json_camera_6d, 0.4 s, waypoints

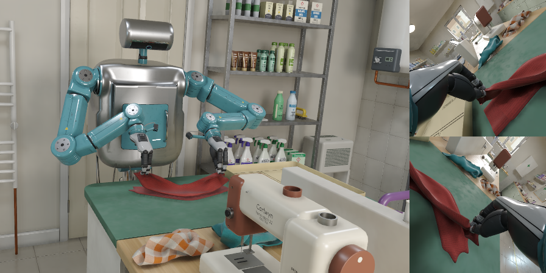R -218 126 1572, -5 99 15, 40 16 -90, 0, tips 15 39 125, 22 50 126, 6 49 125. L 59 130 1650, 7 100 -5, -48 8 87, 0, tips 15 -37 125, 21 -49 125, 7 -49 125. Base. Camera 1417, 7 -97 -21
{"right": {"position": [-0.218, 0.126, 1.572], "rotation": [0.915, -0.014, 0.403, 0.400, 0.159, -0.903], "gripper": 0.000, "thumb": [0.015, 0.039, 0.125], "index": [0.022, 0.050, 0.126], "middle": [0.006, 0.049, 0.125]}, "left": {"position": [0.059, 0.130, 1.650], "rotation": [-0.874, 0.034, -0.485, -0.481, 0.080, 0.873], "gripper": 0.000, "thumb": [0.015, -0.037, 0.125], "index": [0.021, -0.049, 0.125], "middle": [0.007, -0.049, 0.125]}, "base": [0.000, 0.000, 0.000]}

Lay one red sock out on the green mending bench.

{"right": {"position": [-0.229, 0.139, 1.601], "rotation": [0.929, -0.006, 0.370, 0.368, 0.095, -0.925], "gripper": 0.000, "thumb": [0.019, 0.074, 0.107], "index": [0.018, 0.027, 0.114], "middle": [0.005, 0.038, 0.119]}, "left": {"position": [0.047, 0.148, 1.680], "rotation": [-0.872, 0.036, -0.489, -0.485, 0.081, 0.871], "gripper": 0.000, "thumb": [0.020, -0.072, 0.108], "index": [0.019, -0.027, 0.114], "middle": [0.005, -0.039, 0.119]}, "base": [0.000, 0.000, 0.000]}
